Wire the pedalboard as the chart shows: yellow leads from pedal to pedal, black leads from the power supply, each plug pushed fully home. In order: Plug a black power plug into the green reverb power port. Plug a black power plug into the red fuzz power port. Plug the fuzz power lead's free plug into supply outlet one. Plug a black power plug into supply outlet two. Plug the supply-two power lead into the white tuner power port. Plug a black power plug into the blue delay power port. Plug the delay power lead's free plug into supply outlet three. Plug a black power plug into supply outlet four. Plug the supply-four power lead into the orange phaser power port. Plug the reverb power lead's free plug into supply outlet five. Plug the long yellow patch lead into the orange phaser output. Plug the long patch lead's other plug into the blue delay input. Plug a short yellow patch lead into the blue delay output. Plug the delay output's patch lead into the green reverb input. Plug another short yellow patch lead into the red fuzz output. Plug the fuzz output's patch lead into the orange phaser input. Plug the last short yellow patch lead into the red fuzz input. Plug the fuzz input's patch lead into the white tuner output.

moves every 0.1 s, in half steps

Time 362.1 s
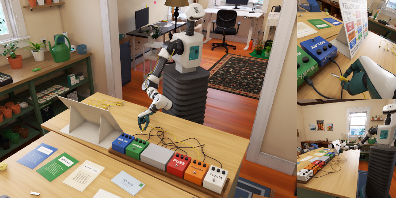C528 R491744599495594466404504526003t515534624i516557626m507545564r490542557l478542552e504712686

R471524470500532500500t501509498i502491497
R474524469501530502500t501511497i502489496m500500499r500501499
R478518470499526502500t501512496i502488495l500500499
R487514475500516500500t501514495i502487495
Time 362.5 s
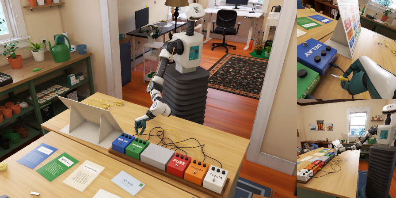C528 R484749592487594468412504548002t515534624i516557626m507545564r490543557l478542552e513710676

R492508485500510500500t501516495i502485495r500500499
R497504495t501510497i502490497m500500499
Rt501507498i501493498
Rm499500500
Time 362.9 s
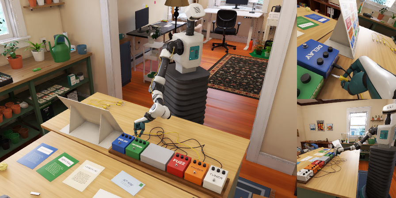C528 R483750590485594469414503552002t515534624i516557626m507545563r490543556l478542551e515708672

Rm500500501r500500501l500500501
hold
hold
R499500502
R497498503
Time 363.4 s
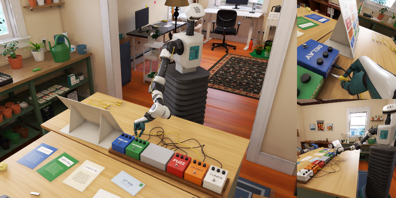C528 R483750590485594469414504552002t515534624i516558626m507545564r490543557l478542552e515708672

hold
hold
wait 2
R502500501
R501498498
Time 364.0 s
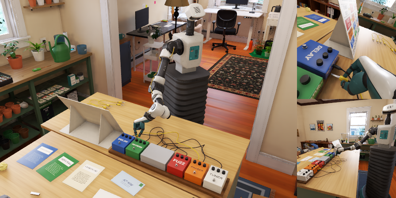C528 R482750590485594469414504552002t515534624i516558626m507545564r490543557l478542552e515708672

R501498496
R499500496
R499500496
R499500498
